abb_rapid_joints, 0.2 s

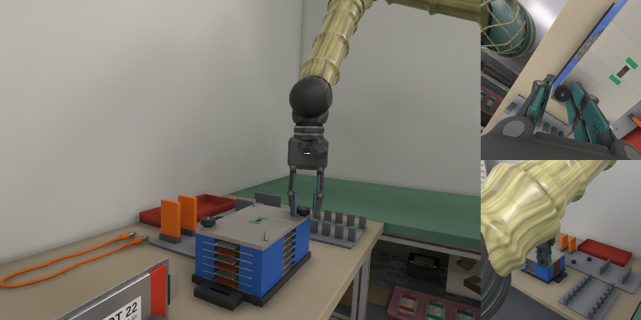R joints 118 22 36 114 -77 -43 -21, 643 -86 947, 0 0 -100, 100 8 0, 34. Torso joints 774. Base. Camera 596 612 1130, 27 -96 -13, -96 -27 3
MoveAbsJ [117.8,21.8,36.3,114.0,-77.2,-43.0,-20.8], vmax, fine, tool0;
g_MoveTo 34.2;
Set_torso [774.3];
Set_base [0.0,0.0,0.0];

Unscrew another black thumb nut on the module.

MoveAbsJ [117.7,20.5,37.0,114.2,-77.2,-43.0,-19.3], vmax, fine, tool0;
